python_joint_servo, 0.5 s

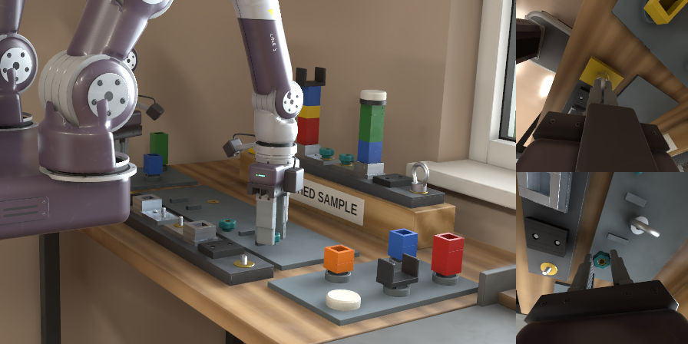R joints -5 25 26 109 0 19 -114, 394 -159 40, 0 0 -100, 88 48 0, 31. L joints 14 5 40 120 0 15 97, 308 251 65, 0 0 -100, 93 36 0, 8. Torso joints 651. Base. Camera -398 -1258 448, 56 80 -22, 83 -56 4
right.servo_j([-0.089, 0.441, 0.460, 1.910, 0.007, 0.330, -1.990])
right.gripper.move(0.031)
left.servo_j([0.246, 0.088, 0.692, 2.093, -0.002, 0.270, 1.691])
left.gripper.move(0.008)
torso.move(0.651)
base.move(0.000, 0.000, 0.000)

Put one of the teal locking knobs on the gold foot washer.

right.servo_j([-0.090, 0.410, 0.441, 1.918, 0.006, 0.374, -1.982])
right.gripper.move(0.000)
left.servo_j([0.246, 0.091, 0.693, 2.091, -0.008, 0.269, 1.697])
left.gripper.move(0.000)
base.move(0.000, 0.000, 0.001)
